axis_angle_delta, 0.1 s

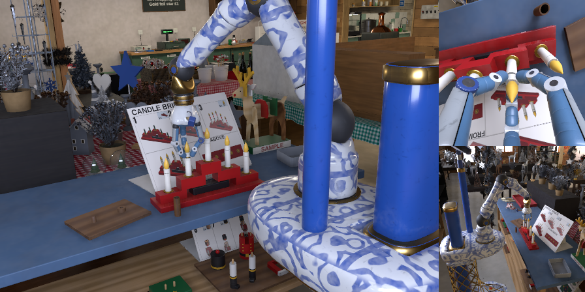R 473 171 156, -2 0 -100, 69 73 -1, 13, tips 0 -15 146, 13 7 146, -13 7 146. Base. Camera -634 700 547, 83 -48 -29, -51 -86 -3

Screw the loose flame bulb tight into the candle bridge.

position: 0.0 0.0 0.0; rotation: -0.01 0.01 -1.00 29.0; gripper: 0.0; thumb: 0.0 1.2 -0.6; index: -1.4 -0.8 -0.8; middle: 1.4 -0.8 -0.8
base: 0.0 0.0 0.0
